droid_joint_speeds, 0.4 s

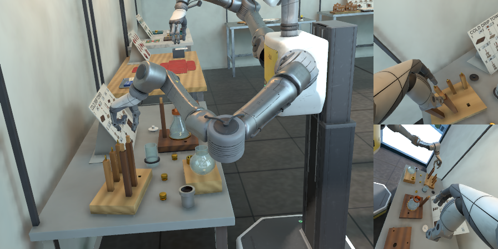R joints 27 111 -2 100 142 -83 -43, 463 -481 466, 0 0 -100, 45 89 0, 73, tips 11 6 134, 26 95 136, 7 95 136, -11 43 71. L joints 52 54 -38 117 52 -81 59, 675 192 270, 2 -17 -98, -99 11 -4, 21, tips 14 -25 134, 17 -77 136, 7 -47 80, -11 -44 71. Torso joints 656. Base. Camera 456 1425 727, 1 -94 -35, -100 2 -7

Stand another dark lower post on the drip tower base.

[0.00, 0.01, 0.00, 0.00, 0.01, 0.00, -0.01, 0.29, 0.000, 0.000, 0.000, 0.000, 0.000, 0.000, 0.000, 0.000, 0.000, 0.000, 0.000, 0.000, -0.15, -0.05, -0.08, -0.02, -0.18, 0.11, 0.00, 0.80, 0.000, 0.000, 0.000, 0.000, 0.000, 0.000, 0.000, 0.000, 0.000, 0.000, 0.000, 0.000, 0.000, 0.000, 0.000, 0.000]
